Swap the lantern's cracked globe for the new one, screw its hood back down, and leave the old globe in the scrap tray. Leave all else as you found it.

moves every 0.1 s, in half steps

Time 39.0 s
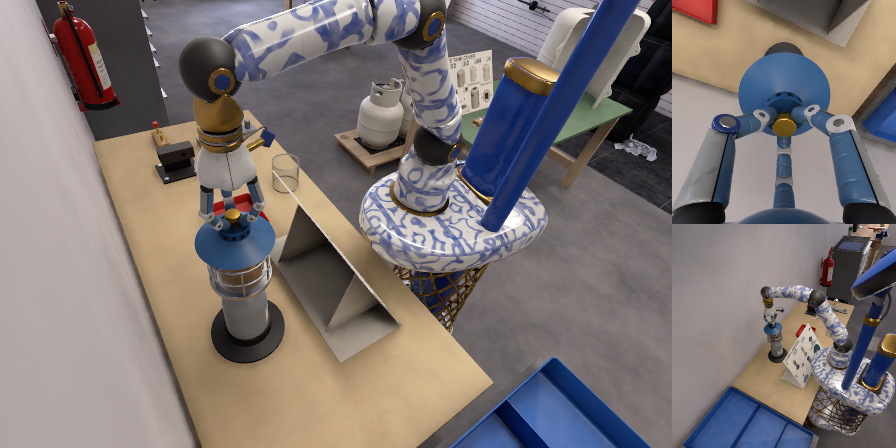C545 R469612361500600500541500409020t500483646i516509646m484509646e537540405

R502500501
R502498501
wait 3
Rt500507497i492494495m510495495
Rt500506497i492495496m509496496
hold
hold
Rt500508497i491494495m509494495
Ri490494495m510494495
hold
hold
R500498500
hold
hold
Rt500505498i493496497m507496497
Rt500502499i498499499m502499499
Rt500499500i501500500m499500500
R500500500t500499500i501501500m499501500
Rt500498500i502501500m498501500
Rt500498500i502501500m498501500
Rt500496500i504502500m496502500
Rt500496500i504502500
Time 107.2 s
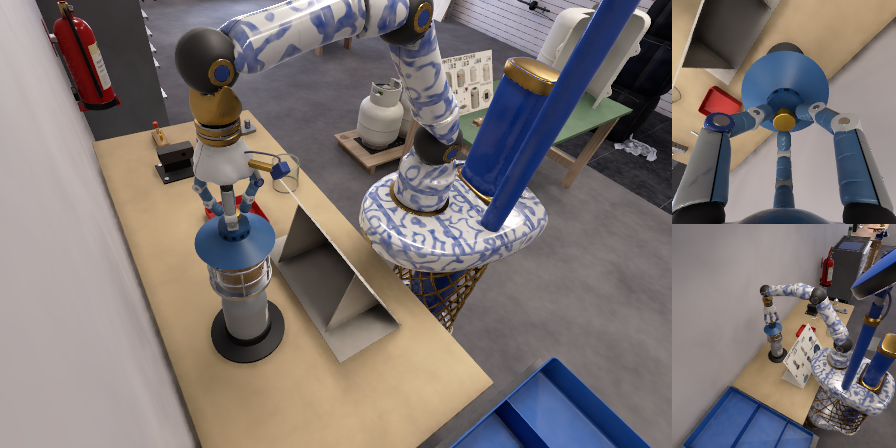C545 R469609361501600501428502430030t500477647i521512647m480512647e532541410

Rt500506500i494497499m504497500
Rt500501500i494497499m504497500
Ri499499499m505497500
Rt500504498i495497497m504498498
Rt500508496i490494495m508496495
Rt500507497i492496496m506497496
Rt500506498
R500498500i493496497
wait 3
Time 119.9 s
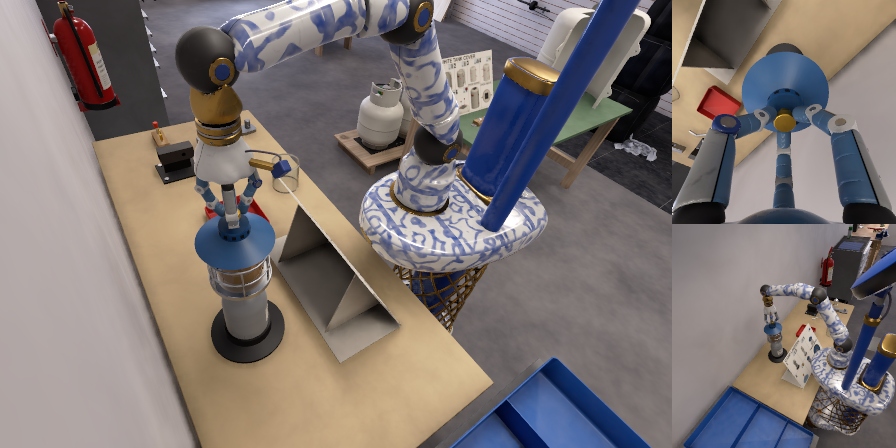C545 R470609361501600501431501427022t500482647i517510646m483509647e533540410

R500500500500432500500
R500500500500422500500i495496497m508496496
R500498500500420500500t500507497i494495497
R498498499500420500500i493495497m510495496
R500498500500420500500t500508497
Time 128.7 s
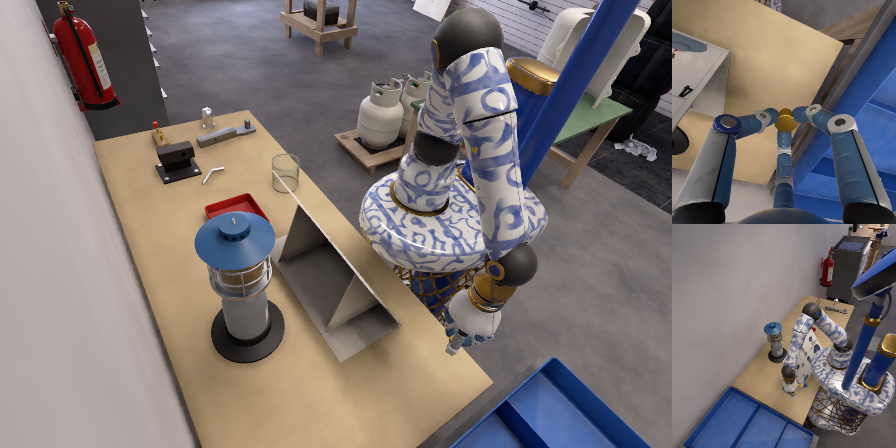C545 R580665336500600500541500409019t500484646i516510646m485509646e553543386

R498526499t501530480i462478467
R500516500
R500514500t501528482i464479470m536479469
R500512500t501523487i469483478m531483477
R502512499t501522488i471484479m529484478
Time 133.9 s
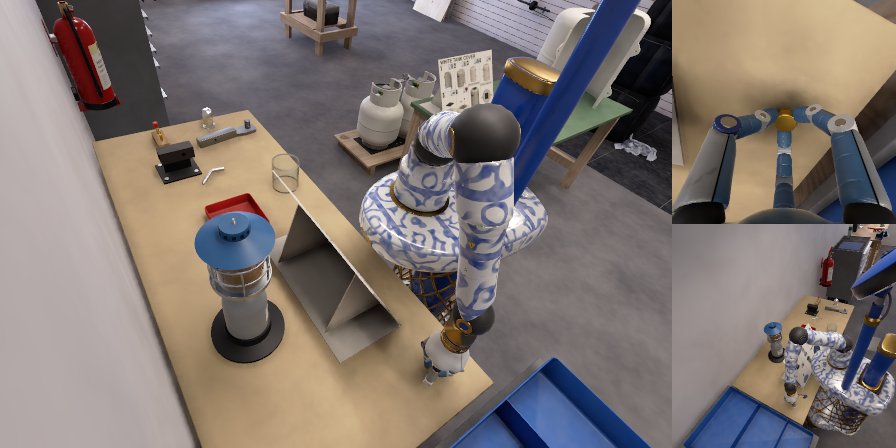C545 R579703337499600500541500409019t500484646i516510646m485509646e562565363

R500502500t501522488
R500504500t501522488
R500504500t501522488m529484479
R500500500t501523487i469483477m530483477
Rt501525485i467481474m532482474
Rt501525485
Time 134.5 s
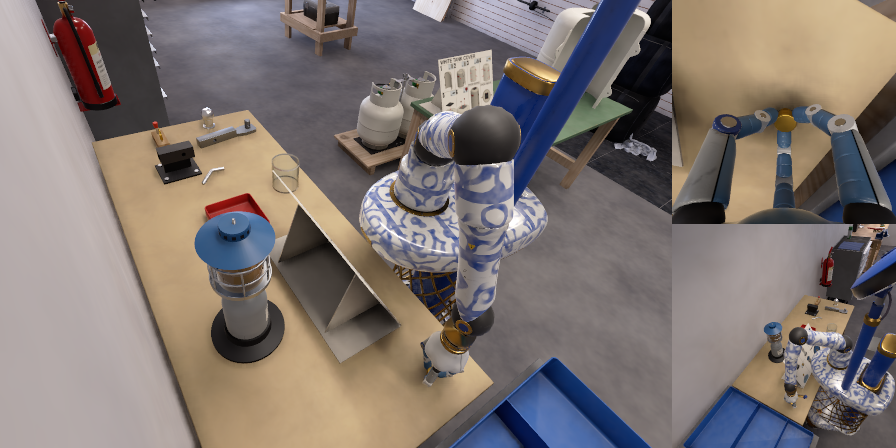C545 R579704336499600500541500409019t500484646i516510646m485509646e562566362

Rt502525485
Rt502525485
Rt502525485
Rt501523487i469483477m530483478
Rt501511495i485492492m515492492
Rt500499500i500500501m500500501
Rt500499500i501500500m499500500
Rt500498500i501501500m499501500
Ri501501499m499501499
Rt500497499i503502499m497502499
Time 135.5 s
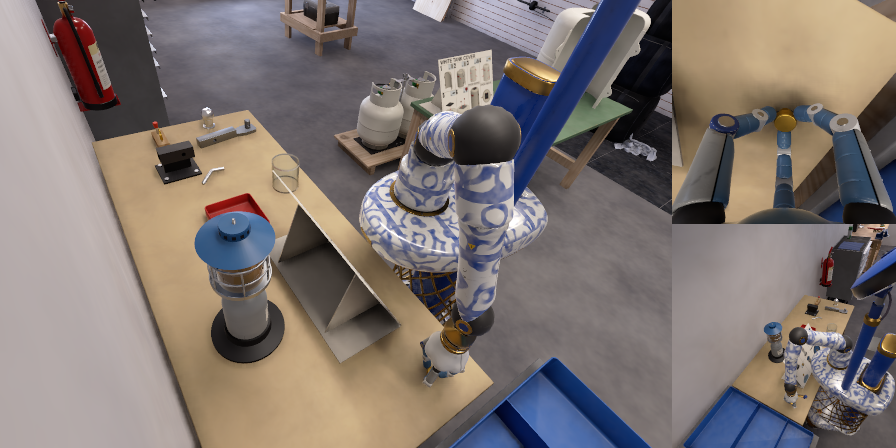C545 R579704336499600500541500409025t500481647i519511646m483510647e562566362

Rt500489500i508505500m492505500
Rt500490500i509505500m492504500
Ri505502501
Rt500498500i501500500m498501500
hold
Ri499499500
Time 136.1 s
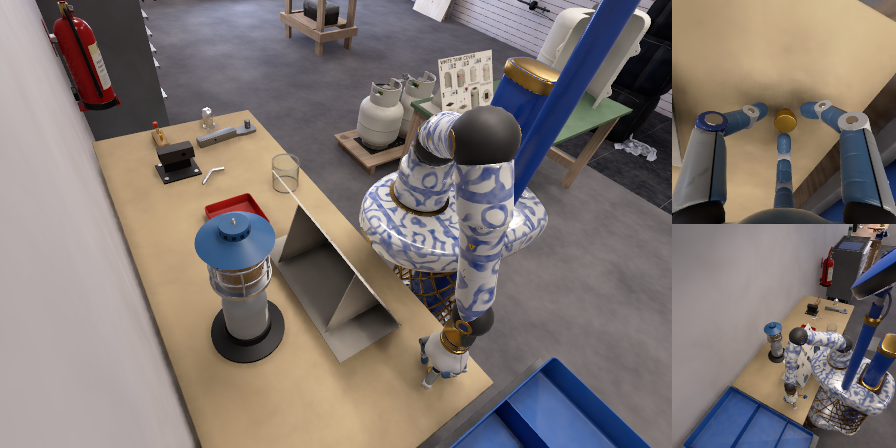C545 R579704336499600500541500409043t500471646i526515646m475515646e562566362

hold
hold
R500492500t500495500i504502500m496502500
R500482500t500490500i509505500m491505500
R500476500t500486500i512507500m487507500
R499472502
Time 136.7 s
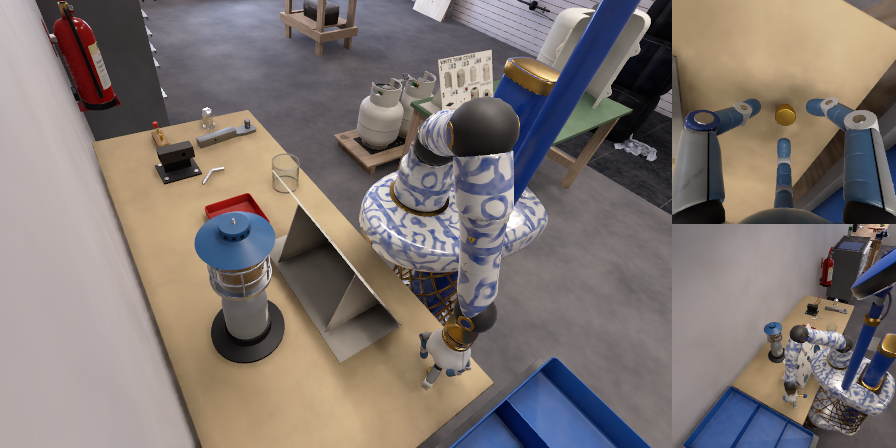C545 R579700336499600500541500409063t500459646i534519646m466520646e561563364

R499464502
R499458502
R502452501
R500444500
R500434500
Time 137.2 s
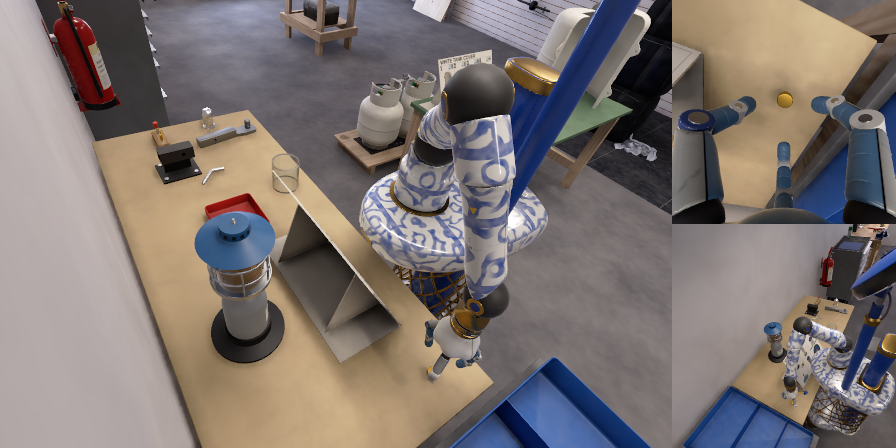C545 R579687337499600499541500409071t500456646i538521646m462522646e558555371

R502426501
R500422500
R498416499
R499410498
R499408496
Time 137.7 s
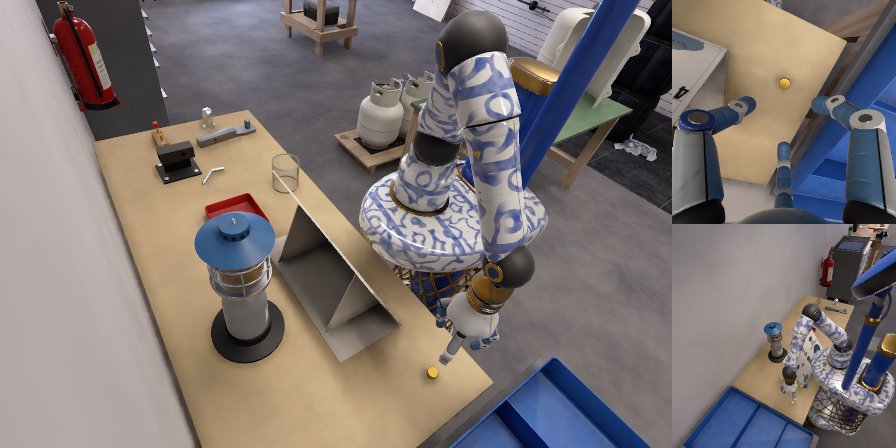C545 R579664336499600499541500409071t500456646i538521646m462522646e555543386

R499406496
R499406498502502499500
R499404498
R497404497
R494404498
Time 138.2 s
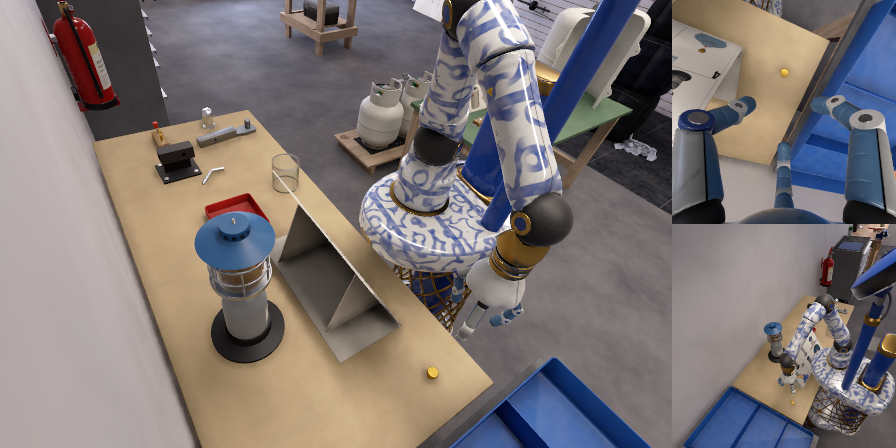C545 R579638336499600500540500408071t500456646i538521646m462522646e558534401

R487404503
R476406506
R463410506
R446422508
R432436512
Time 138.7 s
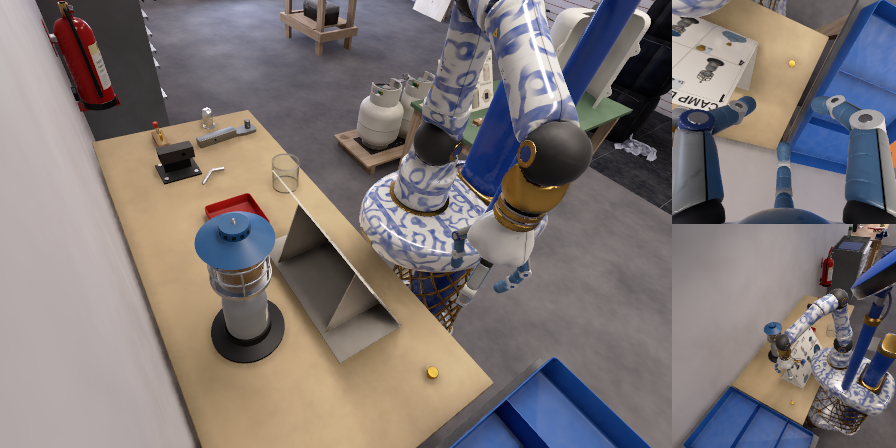C545 R569615338500600500540500408071t500456646i538521646m462522646e564529415

R423448516
R418456519
R413466522
R409474522
R407482522
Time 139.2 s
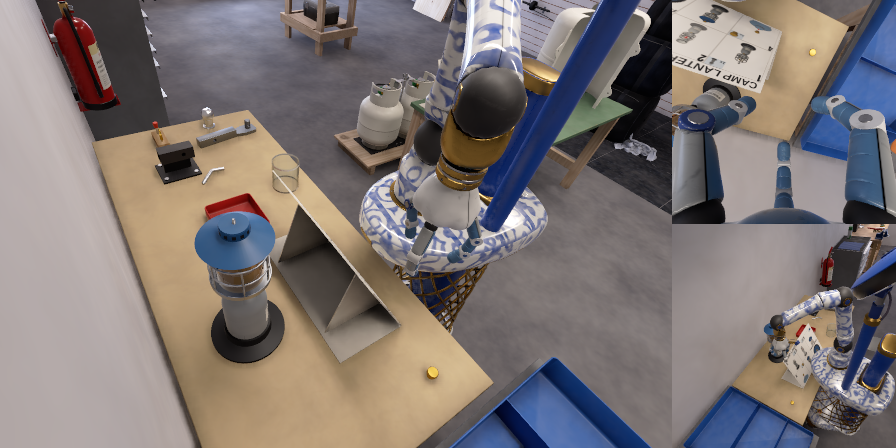C545 R549606343500600500540500408071t500456646i538521646m462522646e566528421

R405484521
R405484521
R405484521
R407486522
R407486520
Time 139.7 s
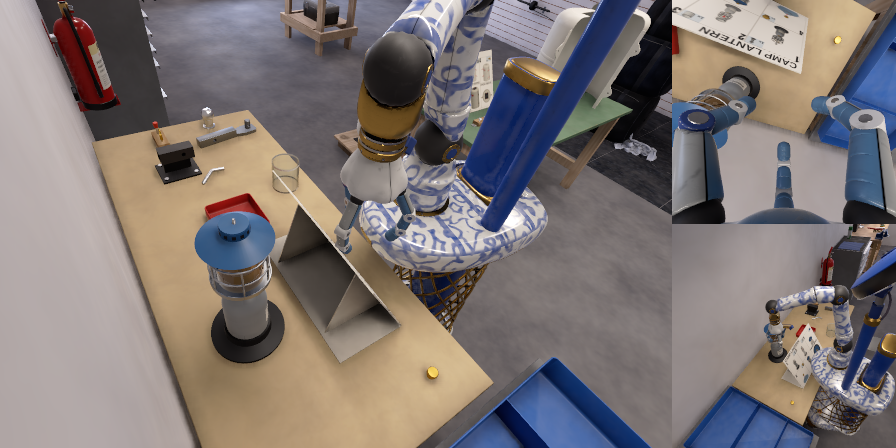C545 R521601349500600500540500408071t500456646i538521646m462522646e559528420

R407486520
R407486522
R404486523e447514498
R404486523
R406488524
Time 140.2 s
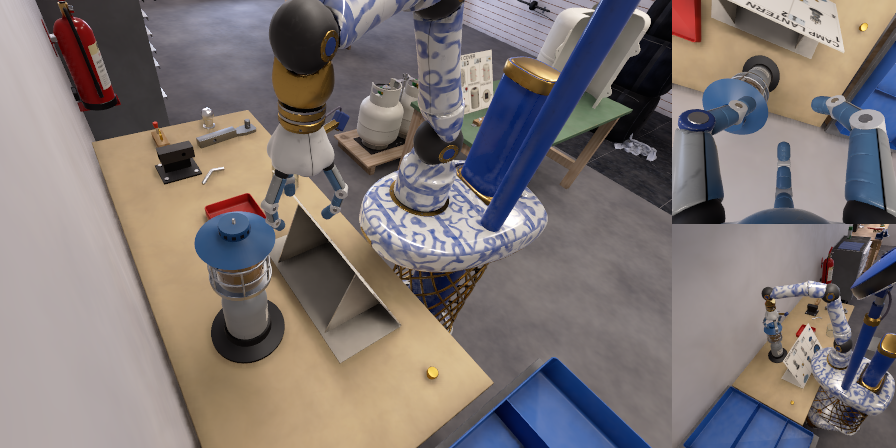C545 R495597355500600500540500408071t500456646i538521646m462522646e546532419

R411486521
R416486518
R420490517
R432502514
R444512514
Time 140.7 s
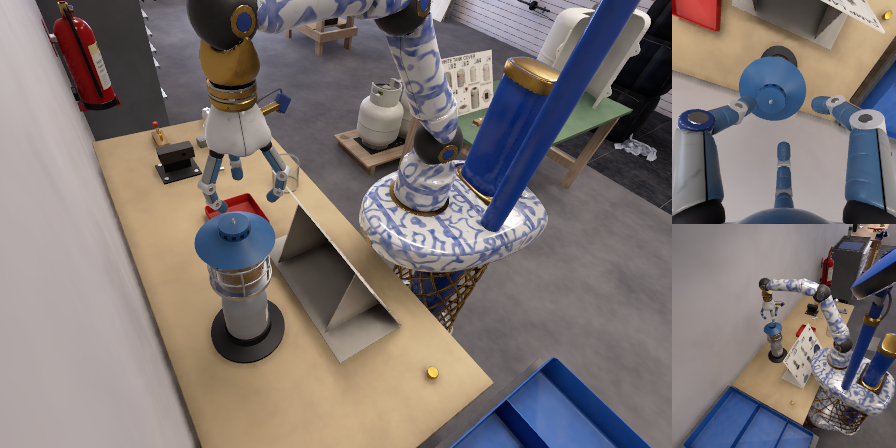C545 R474596360500600500540500408071t500456646i538521646m462522646e532539416

R460524510
R475530508
R487528503
R496522501
R499516502
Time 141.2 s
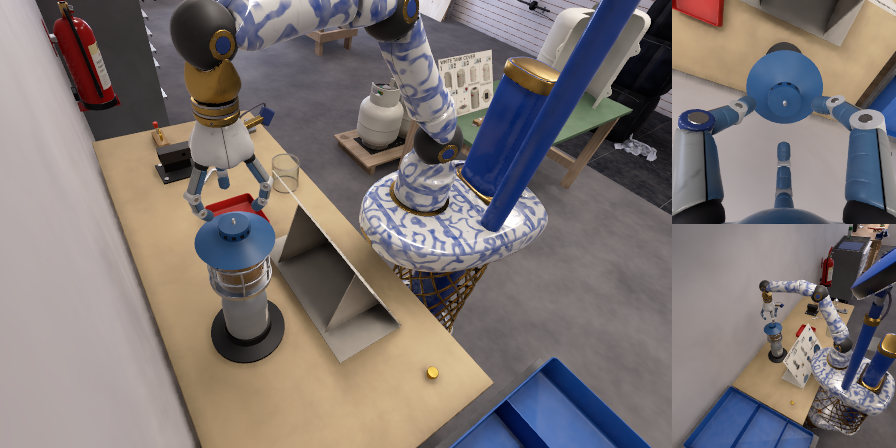C545 R469602361500600500540500408071t500456646i538521646m462522646e528541416

R499512502
R500510500
R500510500
R500510500
R500510500
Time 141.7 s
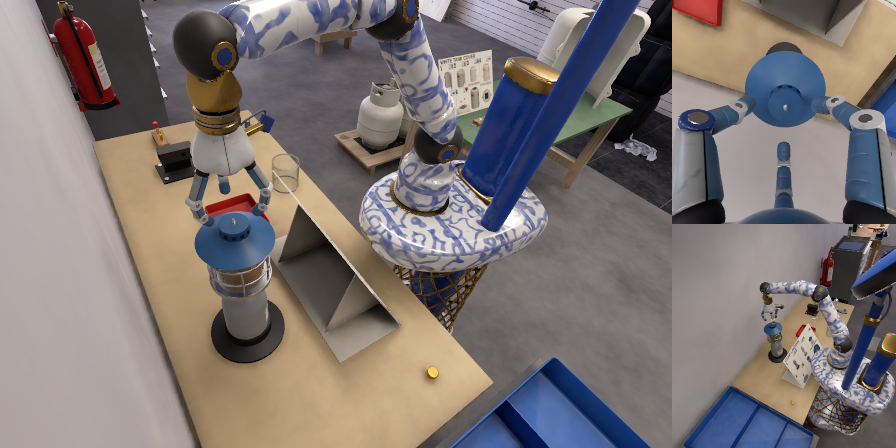C545 R469605361499600500540501408071t500456646i538521646m462522646e528541416

R501512498
R500512500
R500510500
R500508500
hold
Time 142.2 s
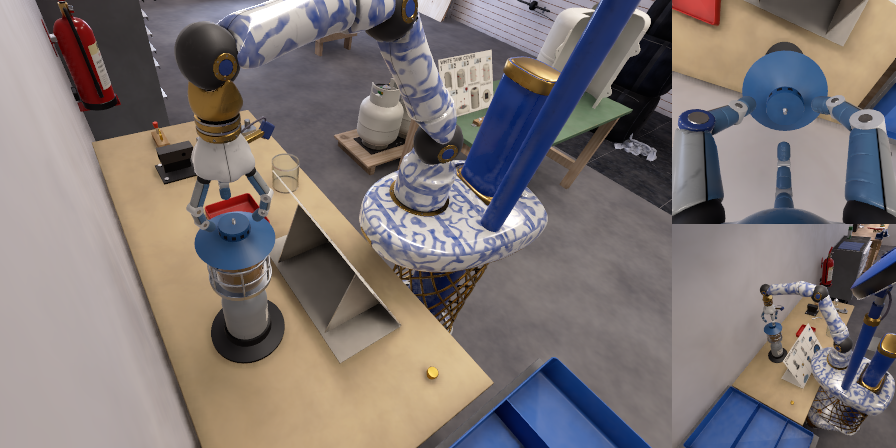C545 R469608361499600500540501408071t500456646i538521646m462522646e528542416

hold
hold
R502508501t500505500i496498500m504498500
R502516501t500509499i489494498m511494498
R502518501t500501500i499499500m502499500
R502520501500498500500t500505499i494497499m506497499
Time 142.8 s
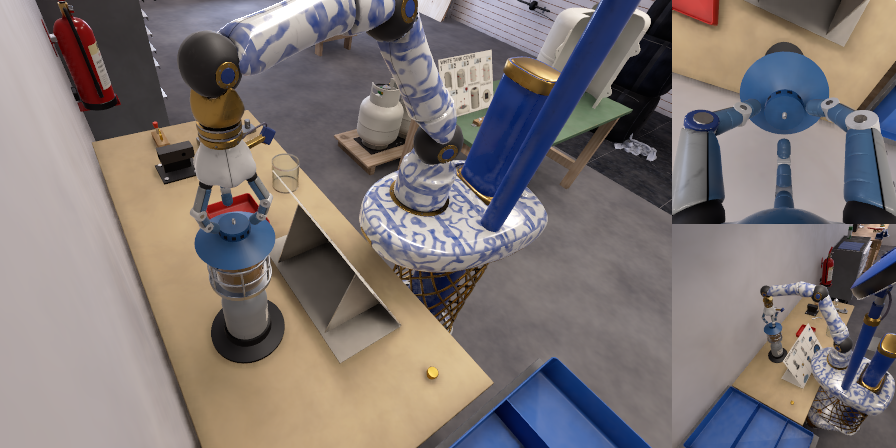C545 R469611361499600500540501408058t500462646i531518645m468518645e528542417

R502520501t500499500i503502501m498501501
R501520502t500500501i501501501m499501501
R499516502
R499510502
R500508500
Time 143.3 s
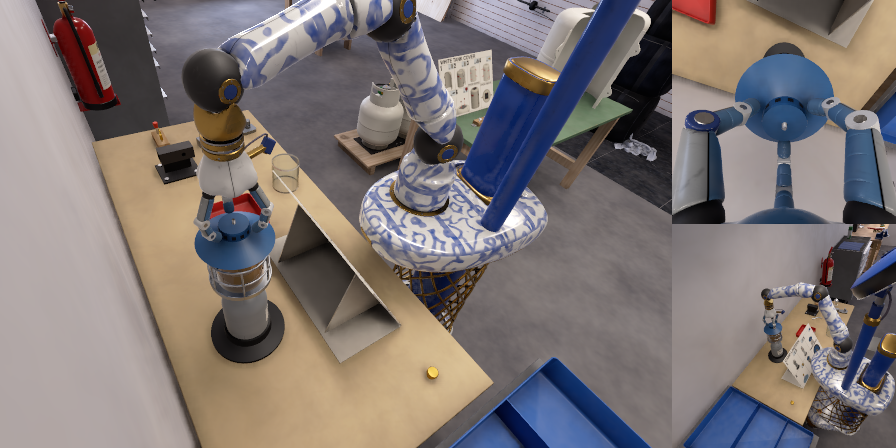C545 R469616361500600500541501409062t500461647i533519647m467519647e527542417

R500508500
hold
hold
hold
Rt500506500i496498500m504497500
hold
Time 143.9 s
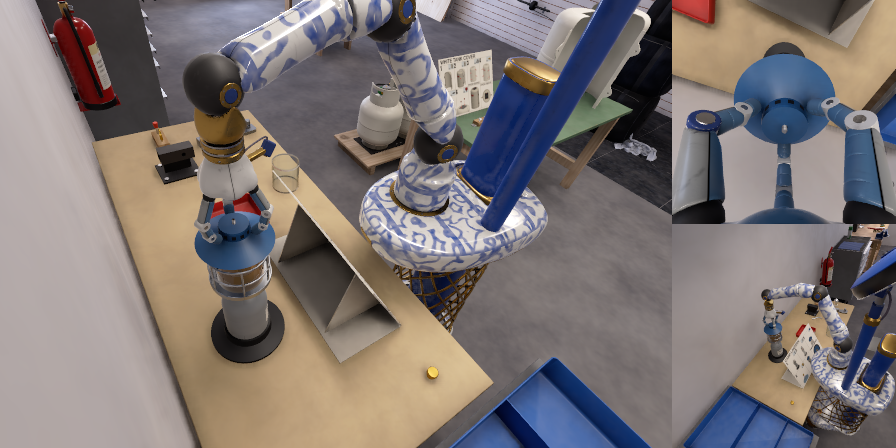C545 R469617361499600500541501409058t500464647i532519647m468518647e527542417

Rt500506500i496497500m504497500
Rt500506500i496497500m501500500
Rt500506500i496497500
Rt500504498i495497498m506497498
Rt500509496i488493495m514492495
Rt500515494i481489492m521487492
Rt500516494i481489492
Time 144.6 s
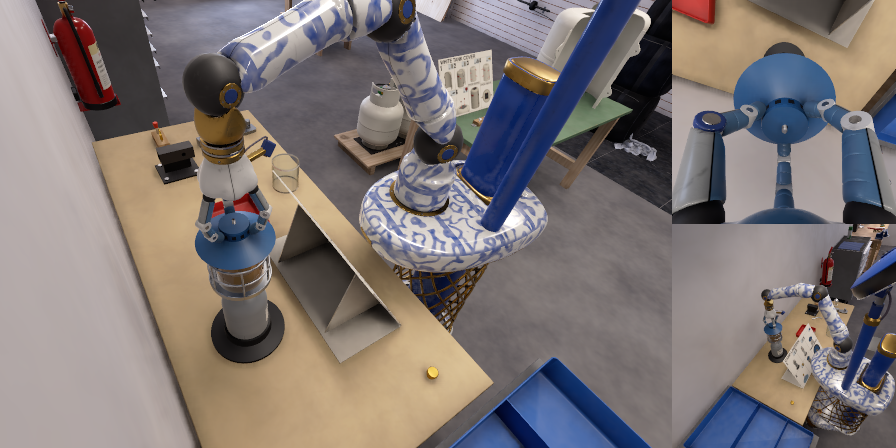C545 R469617361499600500541501409049t500469646i528516646m471517646e527542417

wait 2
R500496500
R500492500t500515495
R500490500
R500490500
R500490500
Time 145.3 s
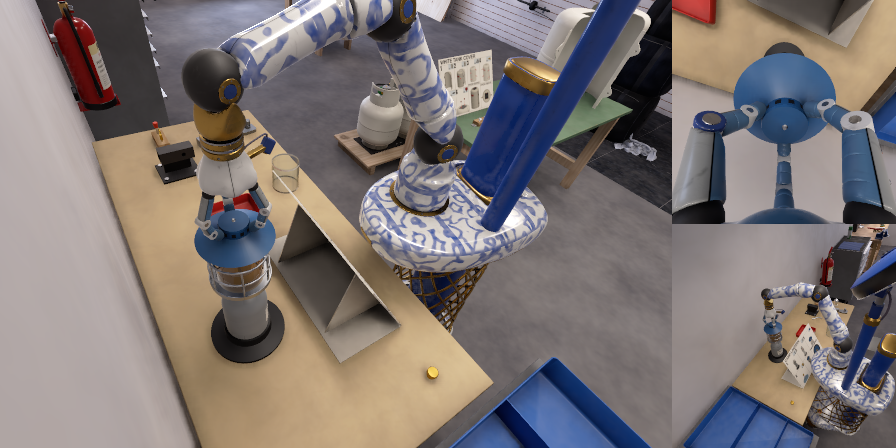C545 R469615361499600500541501409049t500469646i528516646m471517646e527542417

R501488498
R502488501
R502488501
hold
hold
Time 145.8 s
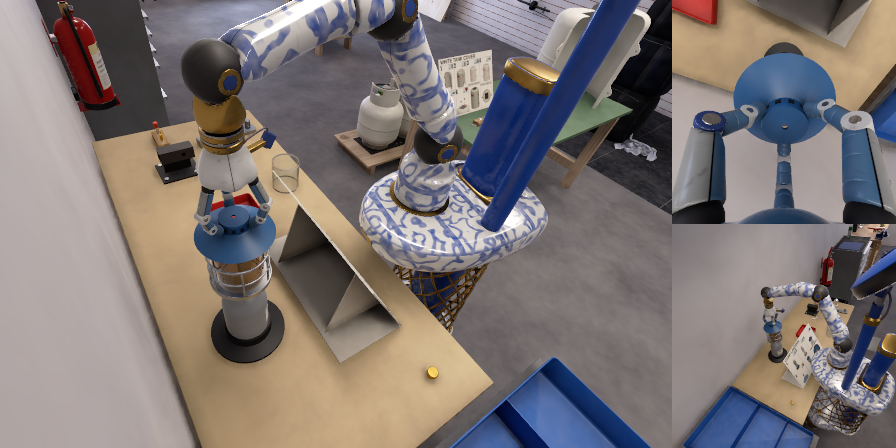C545 R469612361499600500541500409049t500469646i528516646m471517646e528541417

hold
R498492499
R498484499
R499478502
R501474502i480490493
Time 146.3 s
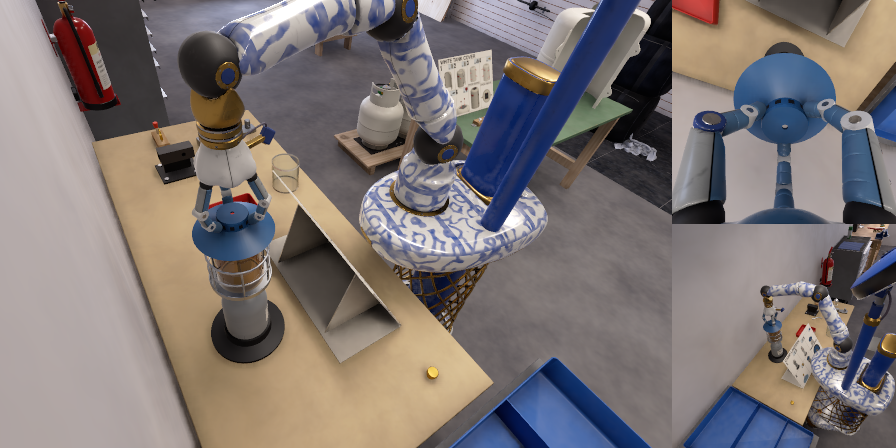C545 R469610361500600500541501409049t500469646i528516646m471517646e528541417

R500470500
R500466500
R500460500
R502454499
R501448498
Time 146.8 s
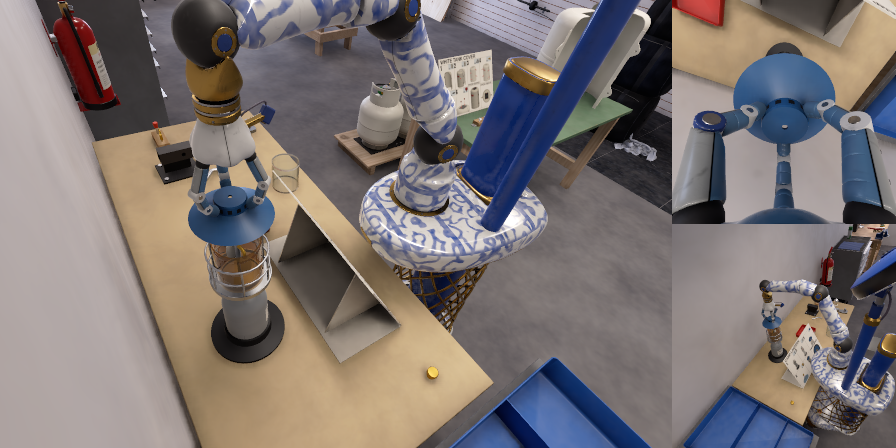C545 R469600361499600500541500409049t500469646i528517646m471516646e529541416

R501446498
R509446496
R524448490
R543466479
R560488471
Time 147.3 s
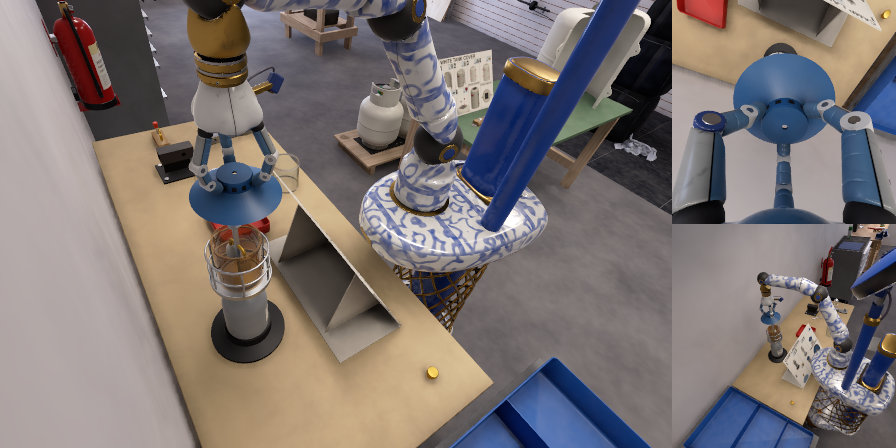C545 R474587358499600500541501409049t500469646i528517646m471516646e531540414

R572502464
R575508461
R576514459
R576514459
R576514459
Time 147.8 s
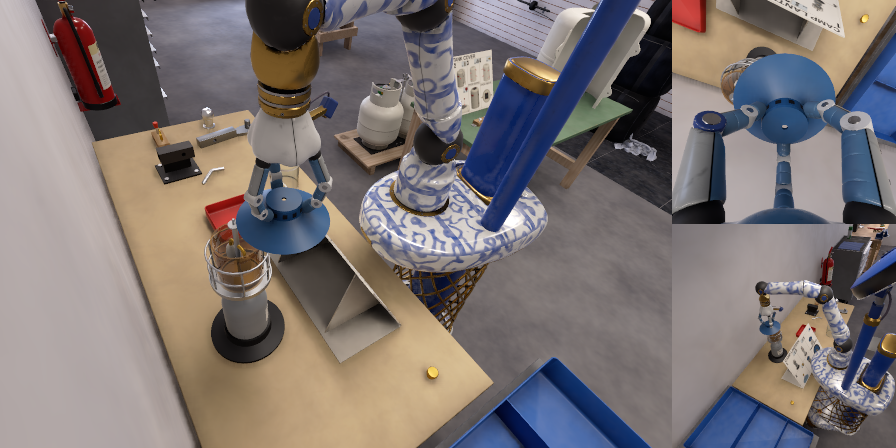C545 R494590348499600501541501409049t500469646i528517646m471516646e541535413

R577512461
R577512461
R577512461
R577512461
R577510461
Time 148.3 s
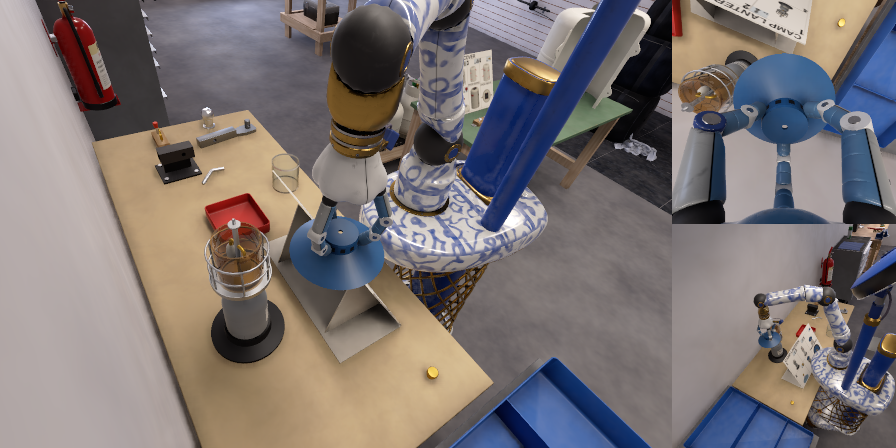C545 R515594337499600501541501409049t500469646i528517646m471516646e548533411

R577510461
R576512459i481489492m521490492
R575514461
R574516464
R570526465
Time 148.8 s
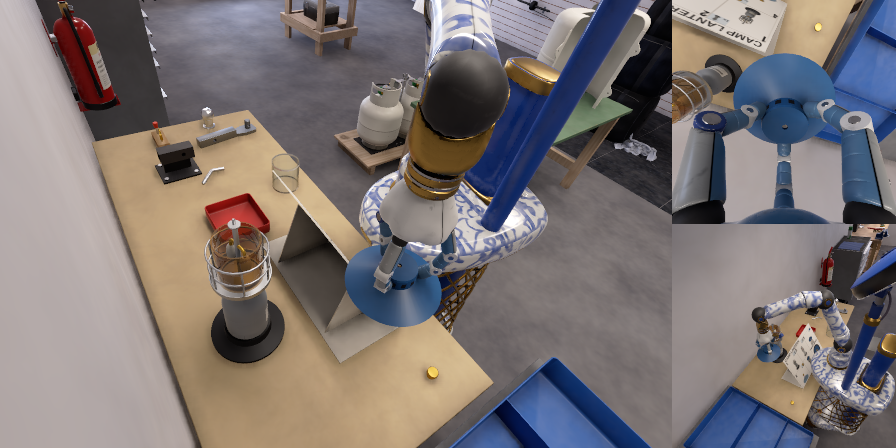C545 R536597327499600501541501409049t500469646i528517646m471517646e551534406

R563538466
R554554469
R544566477
R530574483
R515580490e483514481
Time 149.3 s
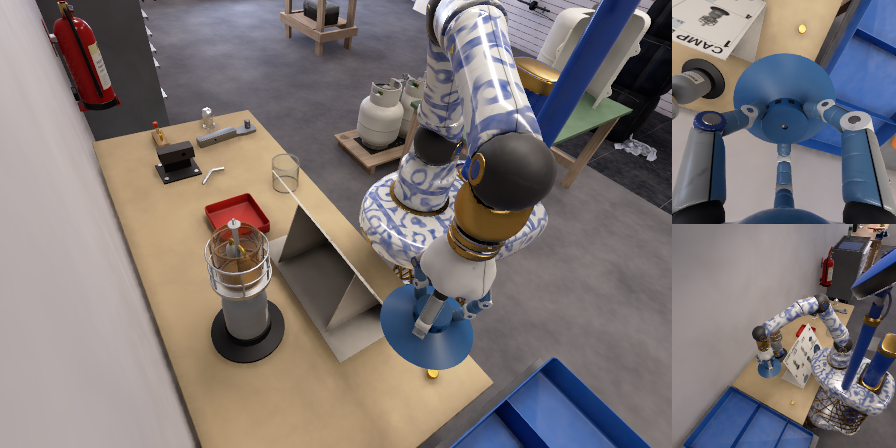C545 R549613319499600501541501409049t500469646i528517646m471517646e551537399

R505584495
R501586498
R502584501
R502582501
R500584500
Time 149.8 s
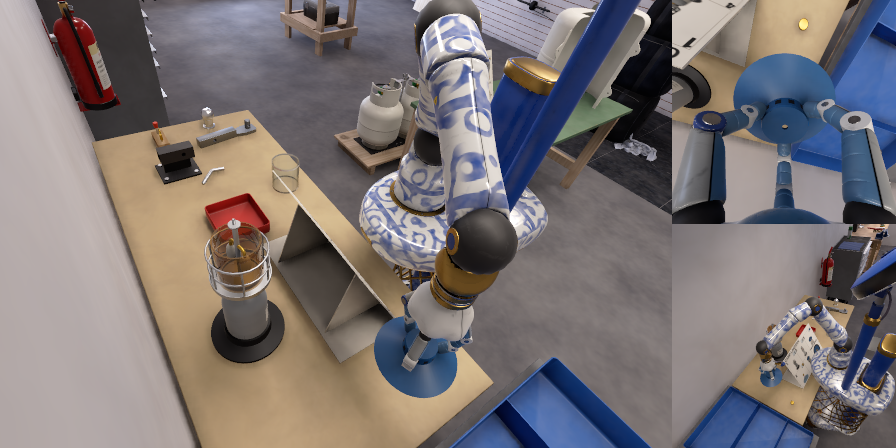C545 R550636318499600501541501409049t500469646i528517646m471517646e547542392

R498586499
R499586502
R499584502
R499582504
R501578502m520488492
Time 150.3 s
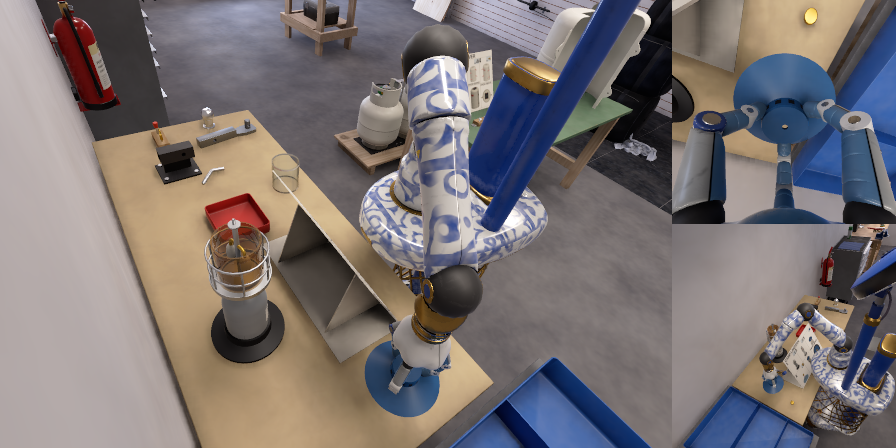C545 R550660319500600501541501409049t500469646i528517646m471517646e543550383

R502572501
R502566499
R500560500
R500552500
R500546500
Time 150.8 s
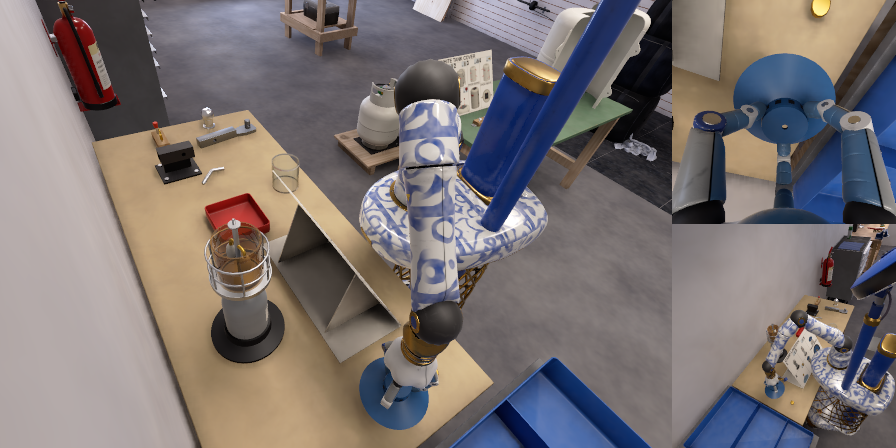C545 R550678318500600501541501409049t500469646i528517646m471516646e541558375

R499540502
R499532502
R500526500
R500518500
R502512501
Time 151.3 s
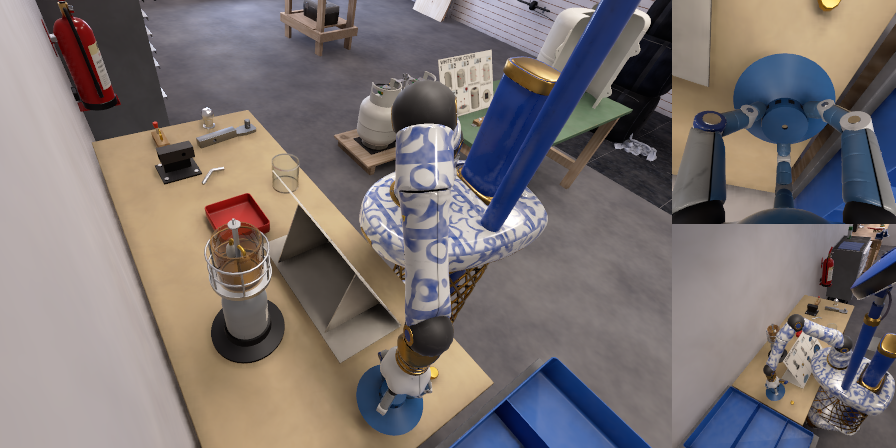C545 R550687318499600501541501409049t500469646i528517646m471516646e541563371

R502508501
R500508500
R500510500
R500510500
R500510500
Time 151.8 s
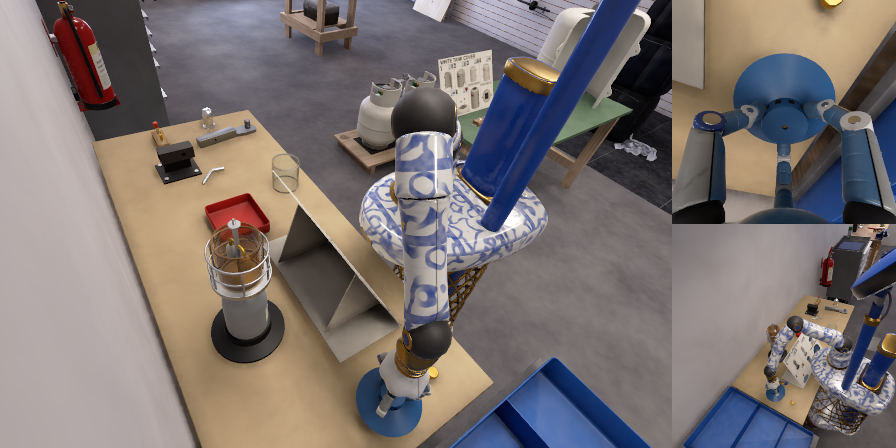C545 R551690318499600500541501409049t500469646i528517646m471516646e541565370

R498510499
R498510499
R500510500
R501510502
R499510502
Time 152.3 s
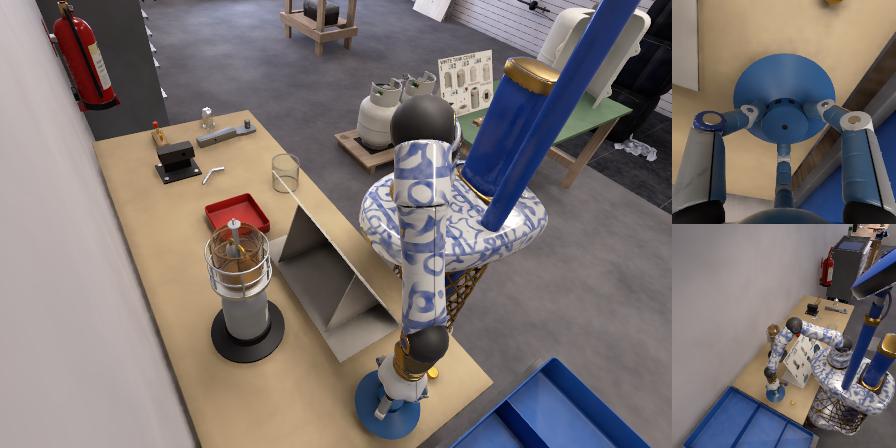C545 R550693318499600500541501409049t500469646i528517646m471516646e541567368

hold
hold
hold
R502500501
R501504502
R499506502
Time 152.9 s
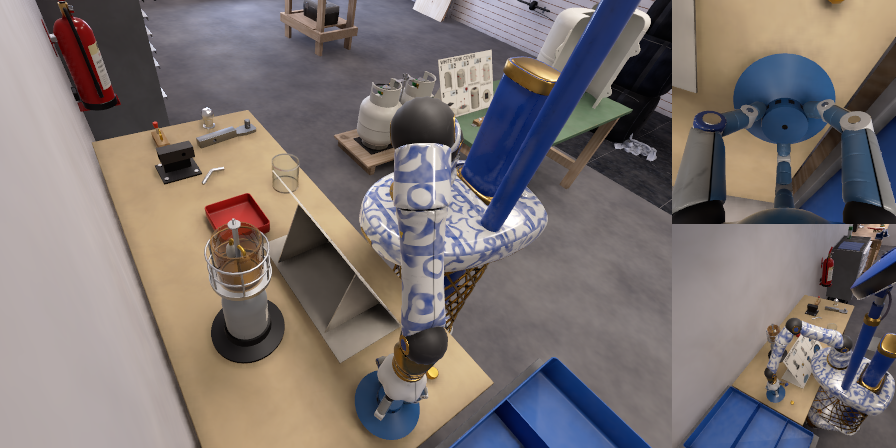C545 R550694319499600500541501409049t500469646i528517646m471516646e541567368

R500504500
R500504500
R500506500
R500506500
R500506500
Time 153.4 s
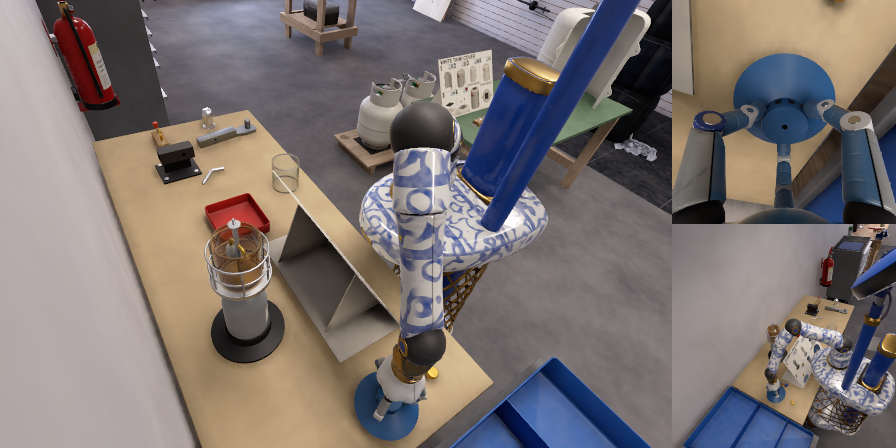C545 R550696318500600500541501409049t500469646i528517646m471516646e541569367

R499506502
R501504502
R502504501
R500504500
R500504500
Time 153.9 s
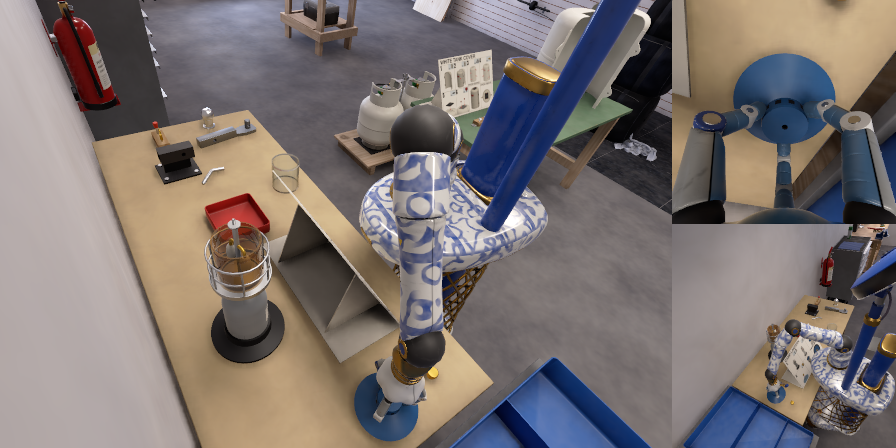C545 R551697319499600500541501409049t500469646i528517646m471516646e541570366

R500506500
R500506500
R500506500
R500506500t500514496m521490492
R502506501
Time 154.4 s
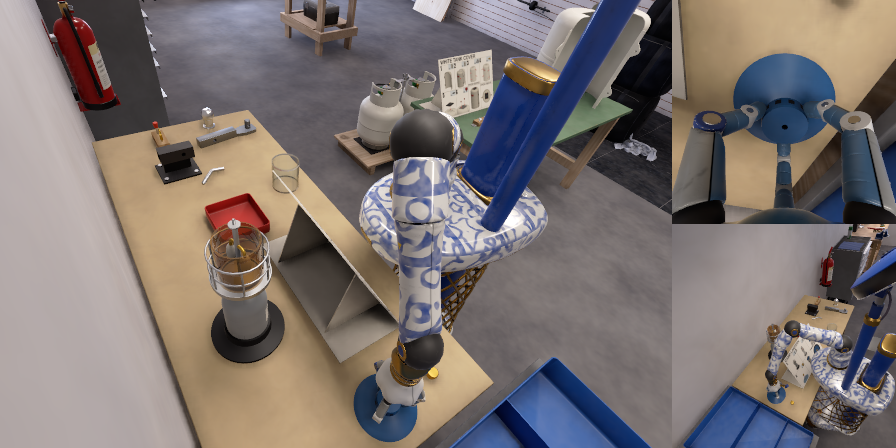C545 R551699319499600500541501409049t500469646i528517646m471516646e541571365

R502504501
R500504500
R500506500
R500498500
hold
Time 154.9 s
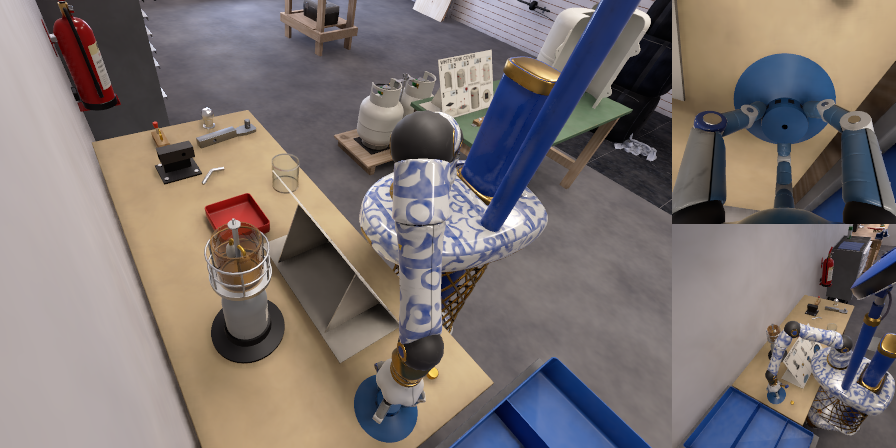C545 R551700319499600500541500409049t500469647i528516646m471517646e542571365

hold
hold
hold
hold
hold
R499500502
R499502502
hold
R500498500i480490492m520489492
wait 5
Ri481490492m519490493
R499500502t500507498i491495497m509495497
Rt500499500i500500501m500500501
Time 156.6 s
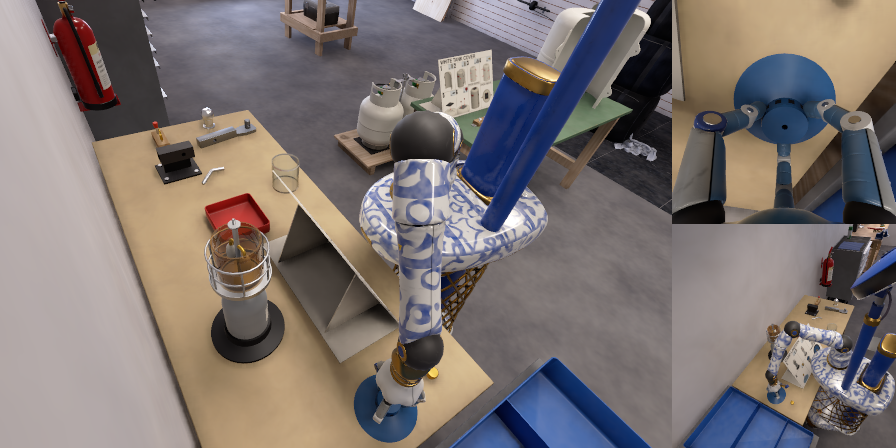C545 R551700319499600500541500409050t500468647i529517646m470517646e542571365

Ri501500500m499500500
Rt500498500i501501500m499501500
Rt500498500i501501500m499501500
Rt500497500i502501500m498501500
R500500500t500492500i507504500m493504500
hold
Ri504502500m496502500
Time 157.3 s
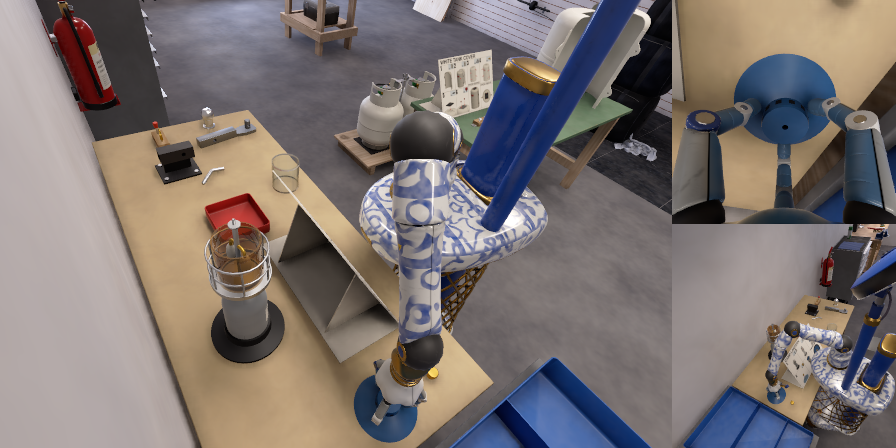C545 R551700319499600500541501409062t500462647i533520647m466520647e541571365

hold
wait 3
R500492500t500497500i503501500m498501500
R500482500t500491500i508504500m493504500
R500474500t500486500i512507500m488507500
R500468500t500483500i515509500m485509500
